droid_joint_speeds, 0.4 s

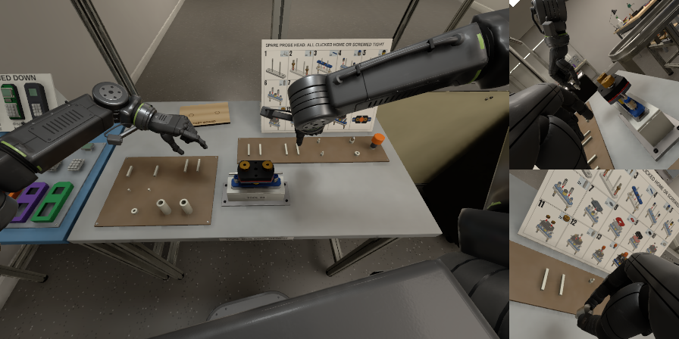R joints 126 46 -130 130 66 -81 119, 463 -218 158, 0 0 -100, 80 -59 0, 0, tips 13 30 104, 13 49 105, 6 37 54, -8 33 49, -17 32 45. L joints 78 34 -85 71 144 -74 -87, 518 61 133, -15 -40 -90, 32 84 -43, 46, tips 12 1 103, 13 -79 103, 5 -36 62, -8 -33 55, -18 -32 50. Torso joints 739. Base. Head -13 53. Camera 126 -17 535, 58 -13 -80, -23 -97 0

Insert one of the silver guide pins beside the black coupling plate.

[0.25, -0.95, -0.09, -0.26, 0.71, 0.21, 0.63, 1.00, 0.000, 0.000, 0.000, 0.000, 0.000, 0.000, 0.000, 0.000, 0.000, 0.000, 0.000, 0.000, 0.000, 0.000, 0.000, 0.00, 0.00, 0.00, 0.00, 0.00, 0.00, 0.00, 0.43, 0.000, 0.000, 0.000, 0.000, 0.000, 0.000, 0.000, 0.000, 0.000, 0.000, 0.000, 0.000, 0.000, 0.000, 0.000, 0.001, 0.000, 0.000, 0.000, 0.00, 0.00]
